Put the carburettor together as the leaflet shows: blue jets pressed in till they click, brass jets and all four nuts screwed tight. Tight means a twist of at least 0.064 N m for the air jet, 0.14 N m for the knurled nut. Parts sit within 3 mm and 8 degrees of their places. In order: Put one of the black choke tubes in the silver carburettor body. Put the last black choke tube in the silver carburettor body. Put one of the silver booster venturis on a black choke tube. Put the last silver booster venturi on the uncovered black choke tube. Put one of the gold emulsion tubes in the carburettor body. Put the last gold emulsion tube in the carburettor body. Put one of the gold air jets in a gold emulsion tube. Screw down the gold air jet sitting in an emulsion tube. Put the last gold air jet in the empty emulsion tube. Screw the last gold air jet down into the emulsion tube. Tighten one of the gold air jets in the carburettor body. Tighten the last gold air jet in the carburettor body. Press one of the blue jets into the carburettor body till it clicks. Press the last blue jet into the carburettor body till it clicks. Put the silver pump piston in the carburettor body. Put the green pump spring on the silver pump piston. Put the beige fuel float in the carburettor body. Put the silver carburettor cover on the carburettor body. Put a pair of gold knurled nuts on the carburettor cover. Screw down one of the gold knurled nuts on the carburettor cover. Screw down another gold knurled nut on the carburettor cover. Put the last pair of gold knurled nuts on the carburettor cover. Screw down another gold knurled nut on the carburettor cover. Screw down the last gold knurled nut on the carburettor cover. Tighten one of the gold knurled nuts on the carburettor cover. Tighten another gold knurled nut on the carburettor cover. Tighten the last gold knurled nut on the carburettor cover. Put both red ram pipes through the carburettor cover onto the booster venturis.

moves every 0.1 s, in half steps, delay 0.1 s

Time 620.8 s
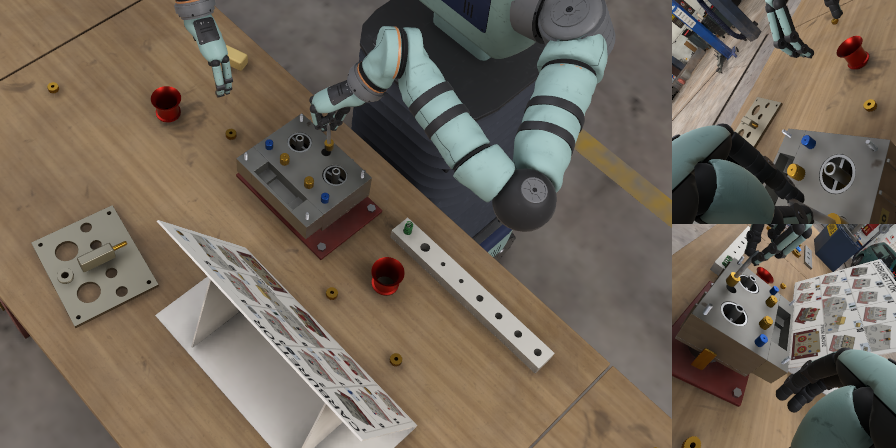C559 R472792494501600500539500408054t513506605i518573605m503572605e461762587 L520791469500600500597500523000t514470604i515456606m506462552e591762419

L504496498500500502500
L504498496500500504500
L504500498499500506500
L504500498499500506500
L502498498498500504500
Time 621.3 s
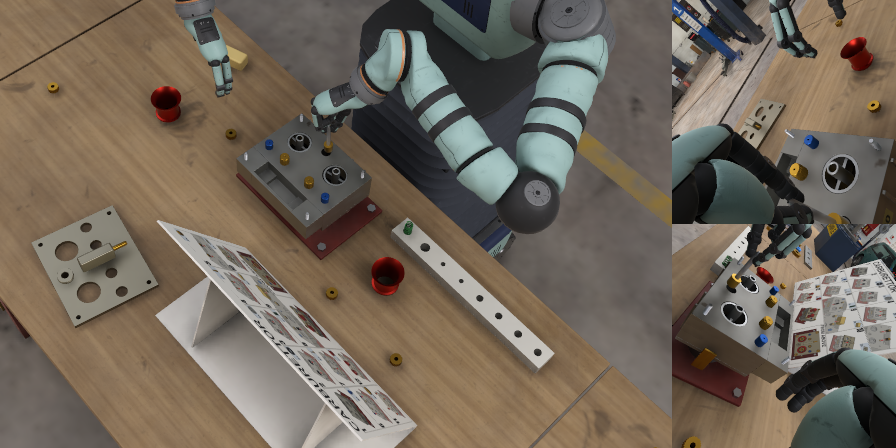C559 R472792494501600500539500408054t513506605i518573605m503572605e461762587 L520791468496600499597504523000t514470604i515456606m506462552e593764419

L502498498498500504500
L502500500498500504500
hold
hold
hold
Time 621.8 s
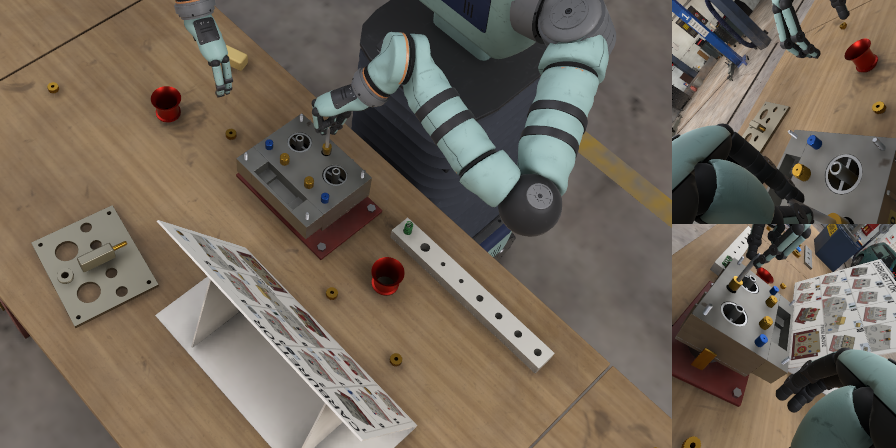C559 R472792494501600500539500408054t513506605i518573605m503572605e461762587 L520792468494600498597507523000t514470604i515456606m506462552e593765419

hold
L500498502
L500500502
L500502502
L502504502
L502504500
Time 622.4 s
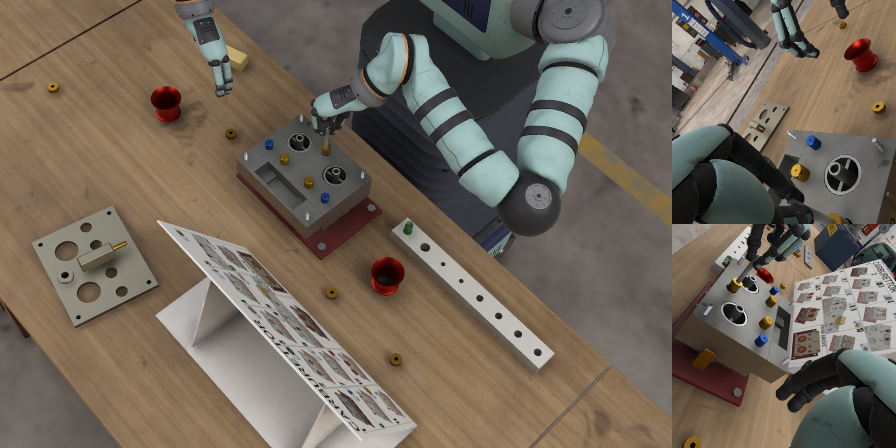C559 R472792494501600500539500408054t513506605i518573605m503572605e461762587 L520793468494600498597506523000t514470604i515456606m506462552e593766419

L502502500
L502502500500500502500t501492497i500508497
L502504500t501495498i500505498m500500501
L502504500t501496499i500504499m500500502
L502504500m500500503
